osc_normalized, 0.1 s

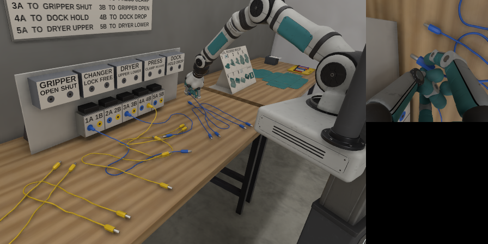R 827 -53 94, 49 -11 -87, -69 55 -46, 29, tips 0 29 98, 9 -7 145, 16 22 108, -10 7 146, 14 5 119. Base. Camera -252 791 593, 71 -54 -45, -57 -82 9

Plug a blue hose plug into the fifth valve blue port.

[-0.054, 0.153, 0.001, -0.026, 0.002, 0.068, 0.67, 0.000, 0.000, 0.000, 0.000, 0.000, 0.000, 0.000, 0.000, 0.000, 0.000, 0.000, 0.000, 0.000, 0.000, 0.000, 0.000, 0.000, 0.000]
